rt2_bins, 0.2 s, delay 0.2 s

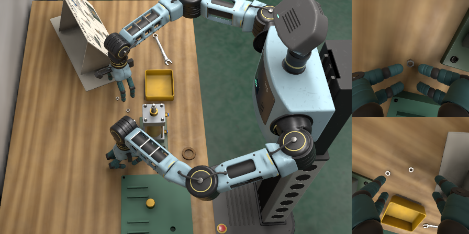R 571 -198 76, -1 0 -100, 45 -89 0, 92, tips 19 -54 131, 19 54 132, -19 54 132, -19 -54 131. L 552 82 6, 0 0 -100, -96 -29 0, 22, tips 19 19 109, 19 -19 109, -19 -19 109, -19 19 109. Base. Camera 497 816 1447, -7 -54 -84, -100 6 5

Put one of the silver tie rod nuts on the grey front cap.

0 128 128 128 128 128 128 45 128 128 128 128 128 128 128 128 128 128 128 128 128 128 128 128 128 128 205 128 128 128 128 128 128 128 128 128 128 128 128 128 128 128
